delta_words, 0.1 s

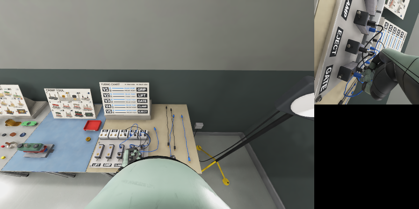R -123 811 251, 76 41 51, -56 0 83, 0, tips 21 49 130, 25 63 132, 8 55 75, -14 52 67. Base. Head 0 49. Camera 903, 0 75 66, 100 0 0

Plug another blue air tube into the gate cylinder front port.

R right 2 down 2 near 2 tipaway 0t504522485i504480485m500500500r500501499 B500500500
